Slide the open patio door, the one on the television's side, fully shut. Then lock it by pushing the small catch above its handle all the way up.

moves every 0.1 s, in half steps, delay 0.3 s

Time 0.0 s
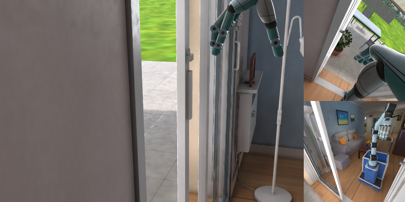C518 R553539458500600500406500533114t518487647i525624648m505625649r485625645l467623622e671544468

hold
Rt508504502i500504499m500501500
Rt544531501i502518492m500511498r500505499l500501500
Rt568567484i504534480m500527495r498514495l497505497
Rt559596460i506539471m500541486r496535482l492512492
Rt512602444i505528476m501543476r495535480l488519484
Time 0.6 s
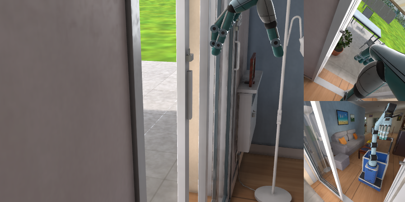C518 R553539458500600500406500533114t523490648i525626648m505625649r485625645l467623622e671544468

Rt479573456i503515486m501523484r496528479l489520481
Rt477534481i501506493m500512489r498511490l495507492
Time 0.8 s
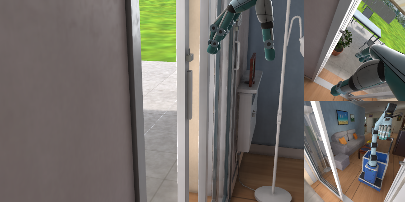C518 R553539458500600500406500533097t577532641i528649636m505645646r484635642l465625621e671544468

Rt487509497m500503497l498502497
Rt493496508i502492507m500468520r501486512l500496504
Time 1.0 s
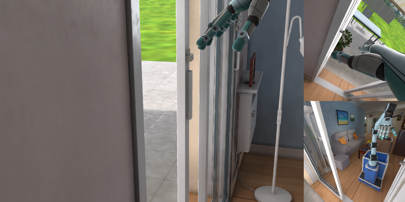C518 R553539458500600500406500533050t590602600i531665623m505674630r481663626l457638611e671544468

Rt490486516i502477519m500400517r504430525l503472518
Rt481479519i503470522m501374469r508384491l514420511
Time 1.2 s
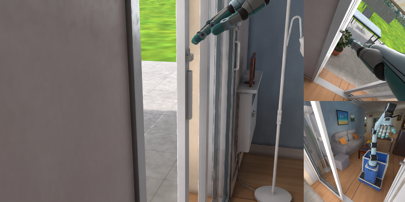C518 R553539458500600500406500533036t572620591i532668619m505679626r479669619l454644605e671544468

Rt473479513i502477515m501411433r507398441l520406469
Rt479489505r506450428l513436444
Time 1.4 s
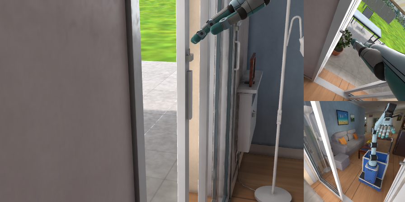C518 R553539458500600500406500533025t567618596i533664623m505659640r480660628l454641607e671544468

Rt490494500i499491504l508483453
Rt498497501i499494503m500500492l503501481
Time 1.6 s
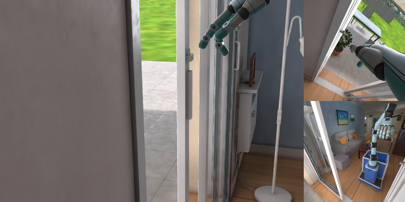C518 R553540458500600500406500533000t554604610i534643639m506558622r484569631l464584624e671544468

Rt501496502m500501493r500500497l501501494
R500504511499502501500t500497501
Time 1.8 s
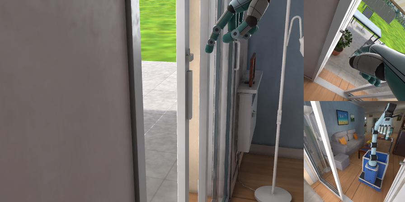C518 R553539458500600500406500533000t539596612i535636642m506547584r488544576l473543576e671544468

R501510527494504503500l500501498
R503522554489506506500
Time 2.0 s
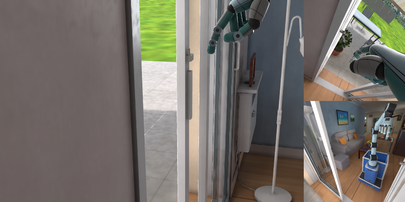C518 R553539458500600500406500533000t539595612i534631644m506547580r489544571l474544567e671544468

R504532578483508508500
R508540599480510511500
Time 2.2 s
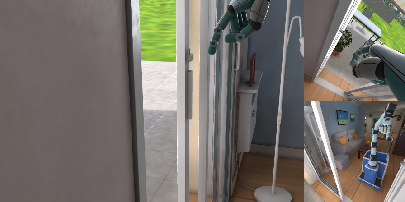C518 R553540459500600500406500533000t539593613i534631645m506548576r489544570l474544566e672544468

R510544609479512513500
R514544613479512513500
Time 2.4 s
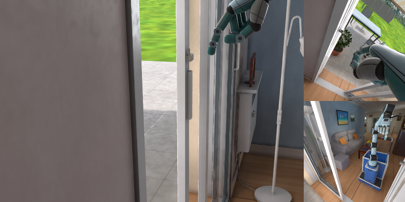C518 R553541463499600497406500535000t539593613i534631645m506548576r488544570l474545565e675544465

R515546615482512513500
R518546615482512513500
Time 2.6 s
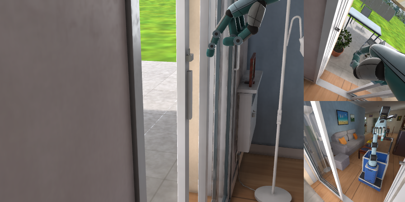C518 R553545470496599491407500537000t539593613i534631645m506548576r488544570l474545565e678546459

R520548616482512513500
R521548620480514511500
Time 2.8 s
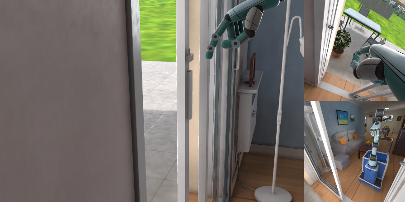C518 R554548478492599485408499540000t539593613i534631645m506548576r488544570l474545565e679546452

R522552624480514511500
R524556632477514511500
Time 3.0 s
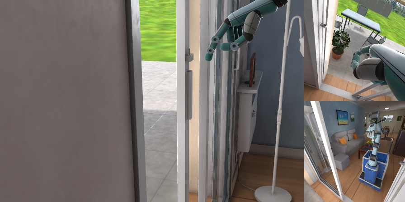C518 R555552487489597480409498542000t539593613i534631645m506548576r488544570l474545565e677547445

R527558637476514513500
R527560640476514513500
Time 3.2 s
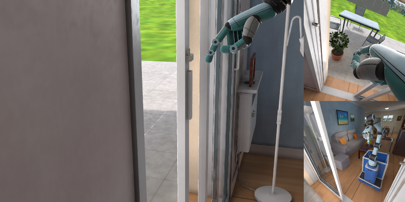C518 R556555496485595474411498546000t539593613i534631645m506548576r488544570l474545565e673547441

R528560641476514513500
R528558641476514513500
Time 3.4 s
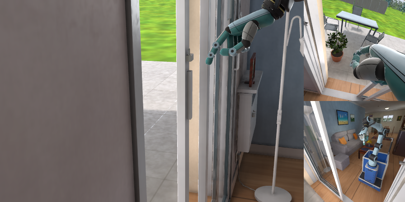C518 R558559506481593469413498549000t539593613i534631645m506548576r488544570l474545565e666546439

R527560643476514513500
R525560641476516513500
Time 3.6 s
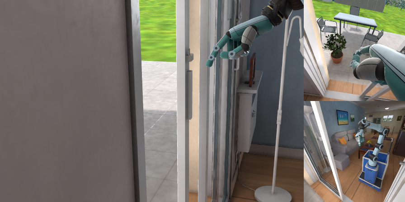C518 R560564516476590463415498552000t539593613i534631645m506548576r488544570l474545565e660545440

R525562641475516514500
R522560641475516514500
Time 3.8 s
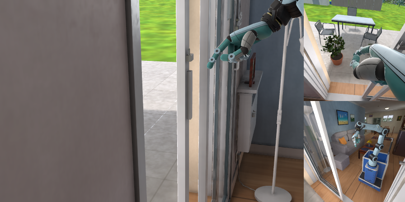C518 R561568527472586458417499555000t539593613i534631645m506548576r488544570l474545565e654544445

R518560643472514514500
R515560643472516514500
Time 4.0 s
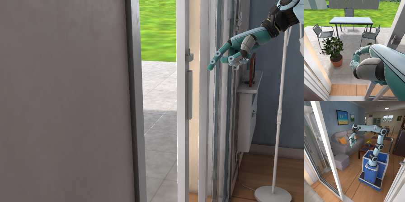C518 R563573538467582454419500559000t539593613i534631645m506548576r488544570l474545565e649543452

R510562643470516516500
R504562643469518517500
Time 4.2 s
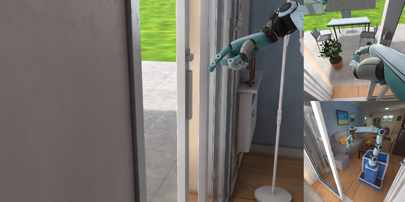C518 R565577549462578450421501562000t539593613i534631645m506548576r488544570l474545565e645543461

R496560640467518518500
R484558637465518518500
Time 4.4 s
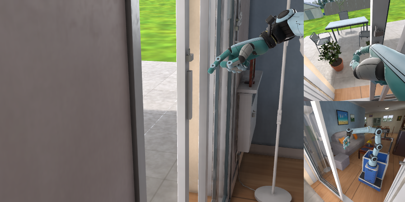C518 R565581560457572445424503565000t539593613i534631645m506548576r488544570l474545565e643543471

R474554630465520518500
R466546613467518518500
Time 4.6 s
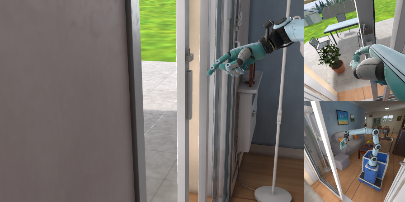C518 R565586571451565442426506568000t539593613i534631645m506548576r488544570l474545565e641545482

R462536592473516516500
R466526562479514513500
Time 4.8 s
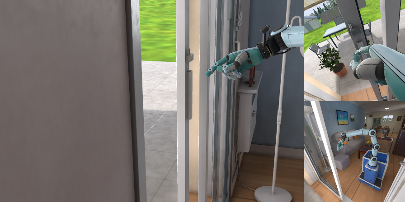C518 R564590581446557438429509570000t539593613i534631645m506548576r488544570l474545565e639547493

R473516541486510508500
R483508520
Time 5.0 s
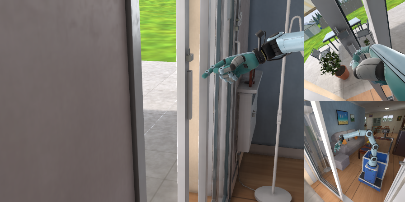C518 R561593590440549436432512572000t539593613i534631645m506548576r488544570l474545565e637550502

hold
hold
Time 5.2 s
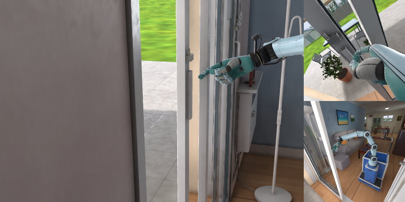C518 R558595595437543435434514574000t539593613i534631645m506548576r488544570l474545565e636551506

hold
hold
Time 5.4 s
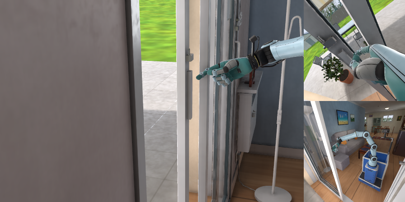C518 R557595597435541436435515575000t539593613i534631645m506548576r488544570l474545565e636552507

R490500501
R480500500
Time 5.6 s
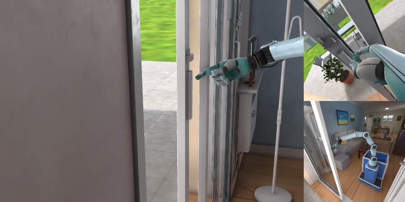C518 R556595597435541436435515575000t539593613i534631645m506548576r488544570l474545565e636552507

R467500496
R463500486
R465500476
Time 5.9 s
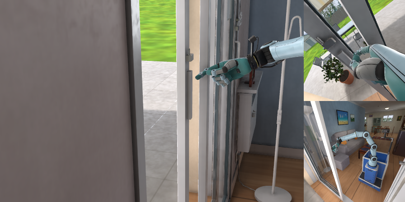C518 R556595597435541436435515575000t539593613i534631645m506548576r488544570l474545565e636552507

R470500467
R475498458
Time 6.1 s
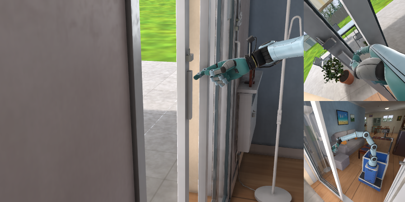C518 R553595597435541436435515575000t539593613i534631645m506548576r488544570l474545565e635552507

R477498452500498500500
R473500439
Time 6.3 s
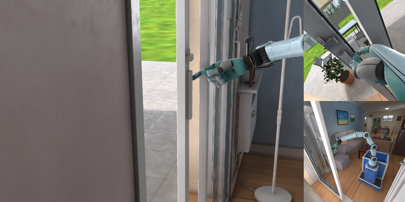C518 R551596595435541436435515575000t539593613i534631645m506548576r488544570l474545565e634552505

R465502422500492500500i502498501
R452504398500488500500i503494502
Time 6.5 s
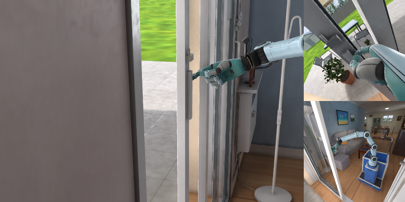C518 R549595592435541436436515575000t539593613i533631644m506548576r488544570l474545565e635551502

R439506377499482499500i504493503
R432508361499478499500i507488506
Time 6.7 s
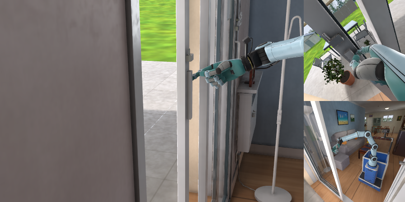C518 R549595590433540438438514577000t539593613i530638641m506548576r488544570l474545565e635549498

R427510353497474497500i510483508
R427512350497470497500i512480510
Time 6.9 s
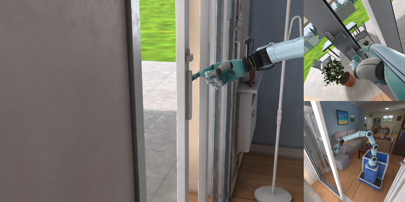C518 R548594584431540440439513578000t539593613i526645637m506548576r488544570l474545565e637548491

R427510353497466497500i513478511
R431510357i513478510
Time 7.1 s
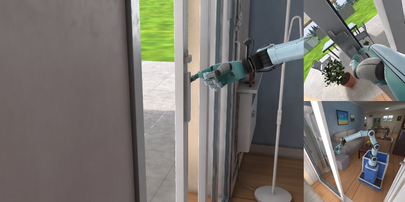C518 R544594575430541441440513579000t539593613i524647635m506548576r488544570l474545565e638546483

R435508361496468499500i512479508
R442506363497470500500i510481506
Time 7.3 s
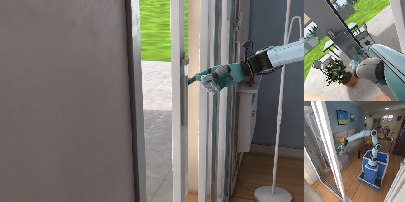C518 R540594565431541440439513579000t539593613i525643638m506548576r488544570l474545565e639545476

R448502368500474500500i510485504
R455500373500478500500
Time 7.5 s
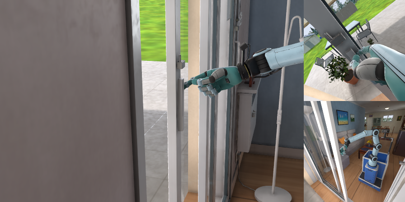C518 R536595554434541437436513576000t539593613i530632644m506548576r488544570l474545565e640545472

R458498375501482501500
R459498374i502492502
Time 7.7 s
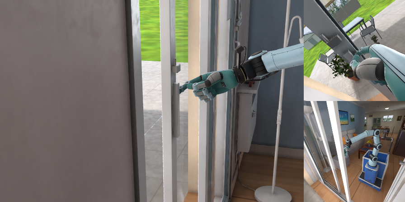C518 R531596544438540433432514572000t539593613i535625646m506548576r488544570l474545565e641545468

R456498371501486501500i501493502
R455498367501486501500i501493502
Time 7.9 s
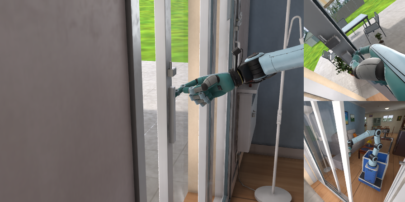C518 R528596535441540430429514569000t539593613i539623647m506548576r488544570l474545565e643545465

R451500363501484501500i503493502
R449500358501484501500i502493502
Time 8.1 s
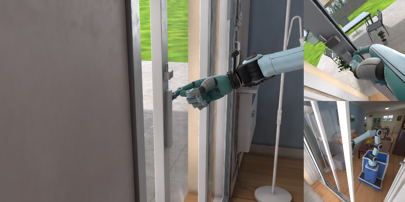C518 R526596526441540430428514568000t539593613i539625646m506548576r488544570l474545565e646545461

R448502357501482501500i502494501
R448502357501480501500i502494501
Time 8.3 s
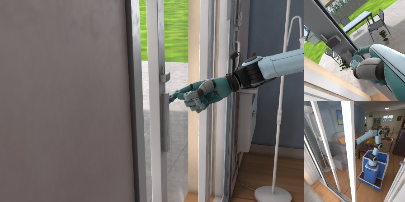C518 R523596518442540429427514567000t539593613i537627646m506548576r488544570l474545565e650545458

R448502360i502495501
R449502364501482499500i501495502
